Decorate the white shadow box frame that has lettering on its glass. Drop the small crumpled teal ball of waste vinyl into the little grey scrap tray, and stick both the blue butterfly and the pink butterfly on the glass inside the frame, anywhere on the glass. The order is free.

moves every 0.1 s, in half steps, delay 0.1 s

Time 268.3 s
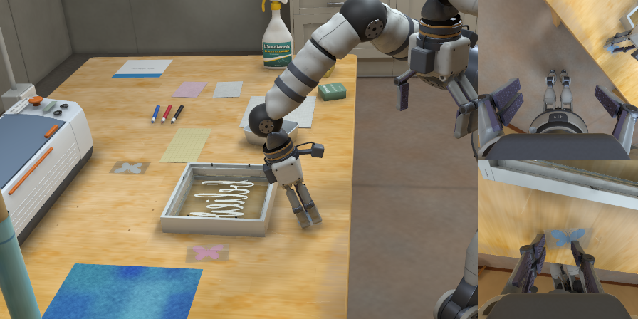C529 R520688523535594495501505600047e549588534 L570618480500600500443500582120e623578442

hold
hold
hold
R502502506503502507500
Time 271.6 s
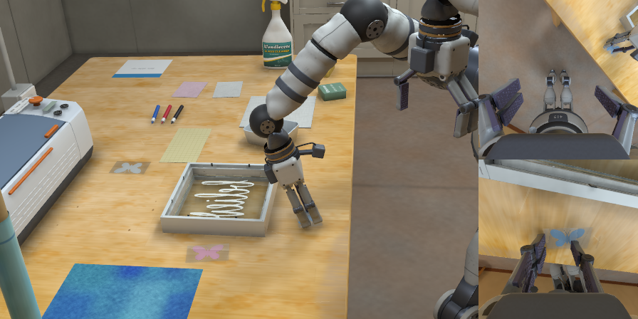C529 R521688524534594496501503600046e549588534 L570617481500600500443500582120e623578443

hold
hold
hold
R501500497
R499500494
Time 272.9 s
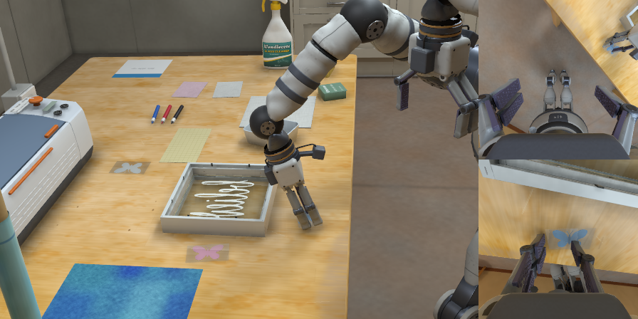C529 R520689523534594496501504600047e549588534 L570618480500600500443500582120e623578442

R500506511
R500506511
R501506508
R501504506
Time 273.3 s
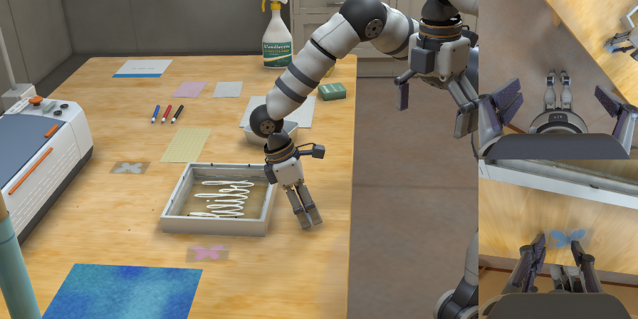C529 R520689524534594495501505600048e549588534 L570618480500600500443500582120e623578442

R502504504
R501502502
hold
hold
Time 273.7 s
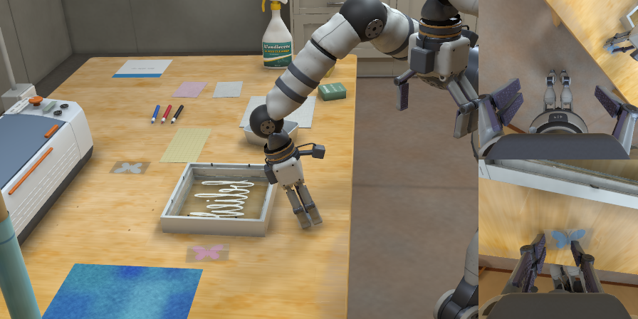C529 R520689524534594496501504600046e549588534 L570618480500600500443500582120e623578442

R502500504
hold
hold
hold
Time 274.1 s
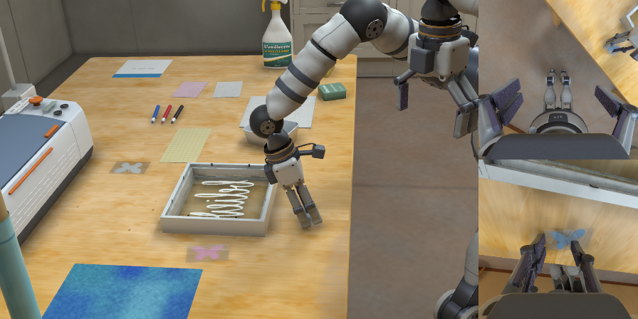C529 R521689524534594496501504600046e549588534 L570618480500600500443500582120e623578442

hold
hold
hold
R501500502
hold
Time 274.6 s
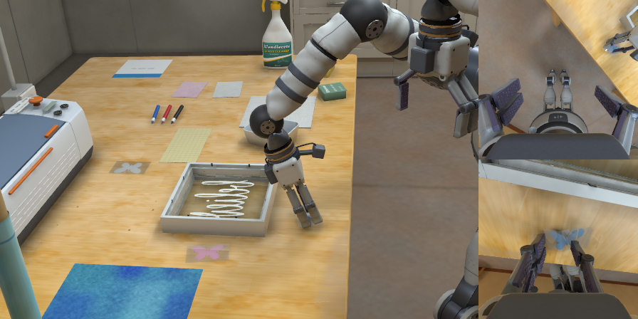C529 R521689524534594496501503600046e549588534 L570617481500600500443500582120e623578442

hold
hold
R499498498501500502500
R499498498502500506500
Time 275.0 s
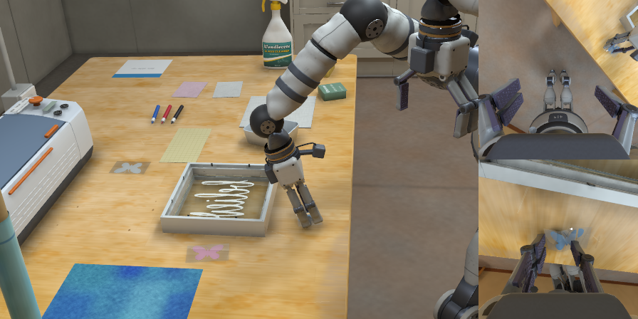C529 R521689524534594496501503600046e549588534 L570617480500600500443500582120e623578442

R499498498505500507500
R501500497505500507500
R501500497505500507500
R502498499503500507500
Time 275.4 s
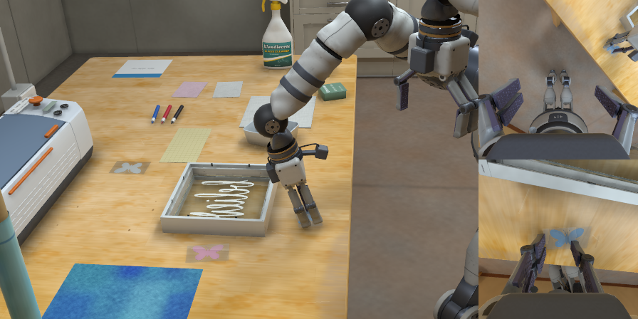C529 R521688524530595499501500600046e551587532 L570618480500600500443500582120e623578442

hold
hold
hold
R500500496498500496500
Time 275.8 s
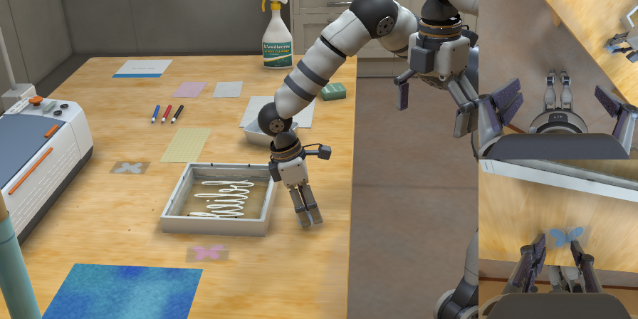C529 R521688524528596500501499600046e553586531 L570618481500600500443500582120e623578442

R499498494494500492500
R499502494493500490500
R496506495493500490500
R497508499
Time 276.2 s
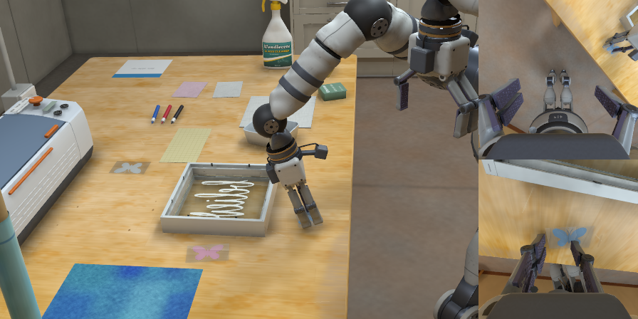C529 R521688523533594497501502600046e551587532 L570618481500600500443500582120e623578442

R499508503
R502506506
R501506508
R500506511
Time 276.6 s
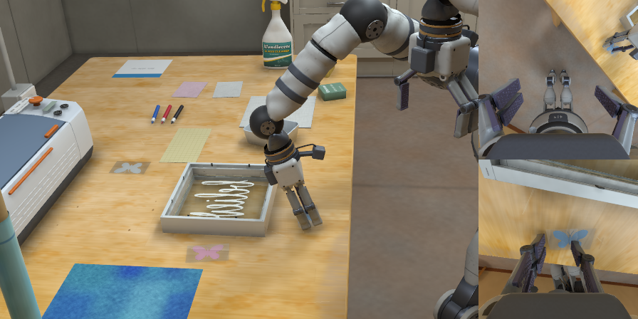C529 R520689523534594495501504600047e549588534 L570618480500600500443500582120e623578442

R501506513
R501506513
hold
R501504506
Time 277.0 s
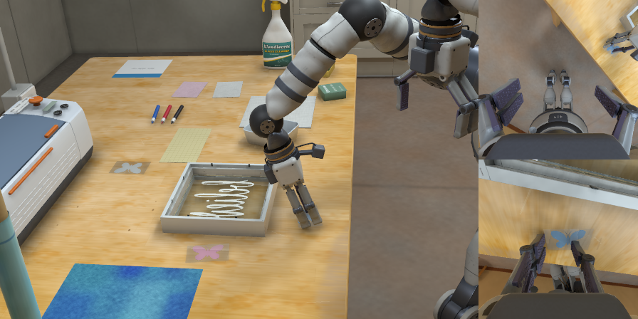C529 R520689524534594495501505600047e548588535 L570618480500600500443500582120e623578442

R500502504
R502502504
hold
R502502504
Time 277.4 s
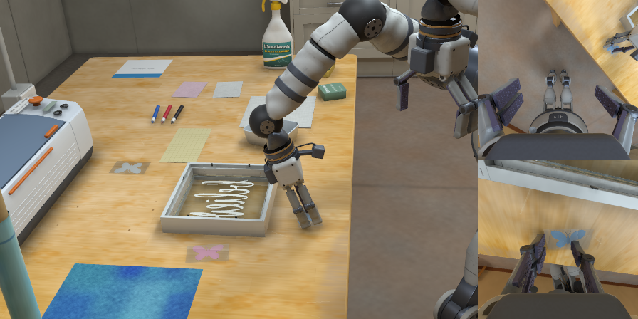C529 R520689524534594495501505600047e549588535 L570618480500600500443500582120e623578442

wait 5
R502502506
R504500505
hold
hold
R502502504502500499500
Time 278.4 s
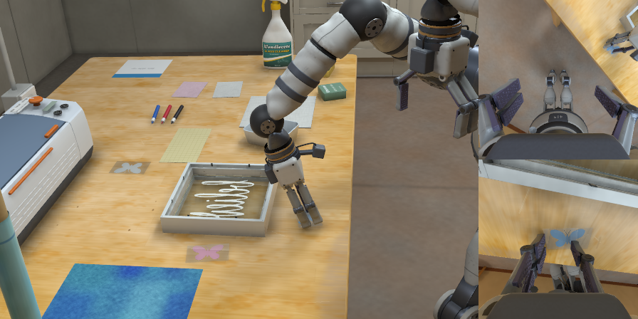C529 R521689524534594496502504600046e549587534 L570618480500600500443500582120e623578442

hold
hold
R499498498
R500496496
R501498491
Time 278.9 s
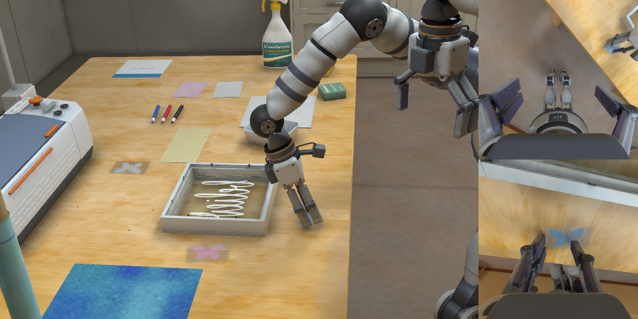C529 R521688524534594496502504600046e549588534 L570618481500600500443500582120e623578442

R500502489
R500508496
R499512503
R499512509
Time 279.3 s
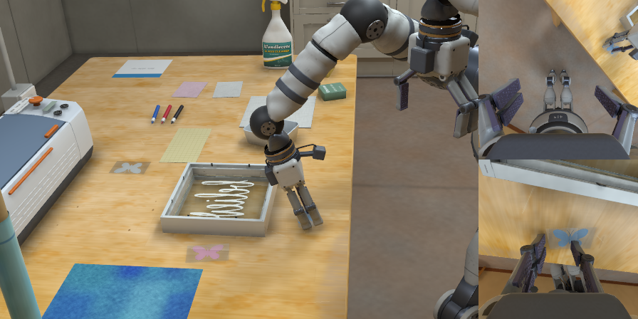C529 R521689523534594496501504600046e549588533 L570617480500600500443500582120e623578442

R499514513e497508497
R501514517
R500514520
R500514520
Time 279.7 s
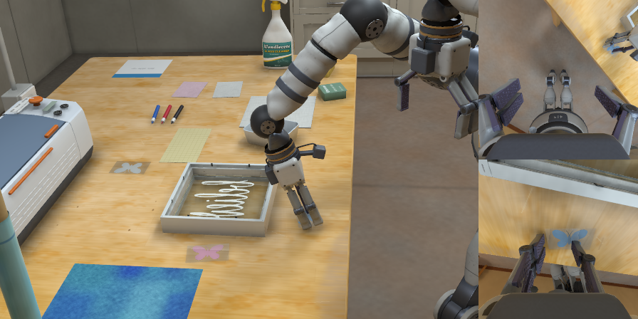C529 R521689523534594494501506600049e549588534 L570618480500600500443500582120e622578442

R499514518508502499507
R501512513
R501508508508502499500
R501504506
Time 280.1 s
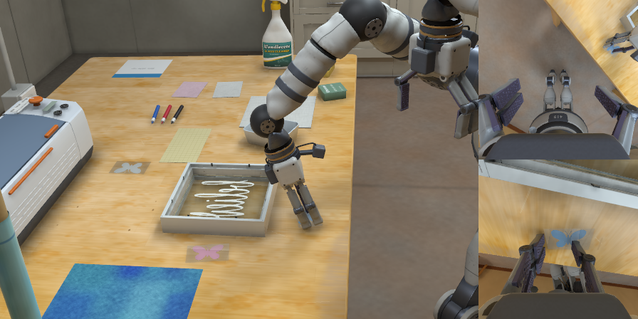C529 R521689524534594494501506600048e549588535 L570618480500600500443500582120e622578442

R500502504
hold
hold
hold
hold
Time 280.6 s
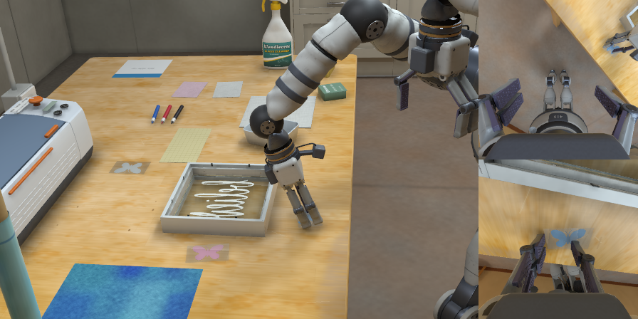C529 R521689524534594496501504600047e549588534 L570617480500600500443500582120e623578443

R500502504
hold
hold
R500500504
hold
R500498504
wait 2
R500498504
hold
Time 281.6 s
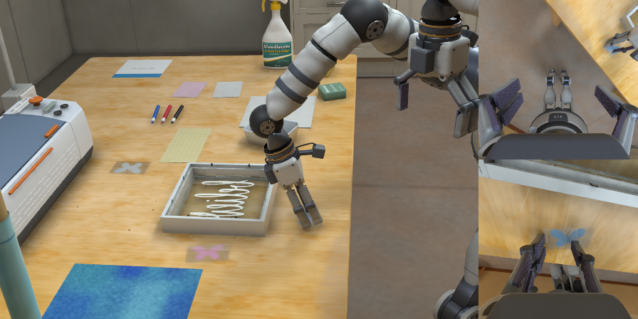C529 R521688524535594496501504600047e549588534 L570617480500600500443500582120e623578443

R500498504
R500498504
hold
hold
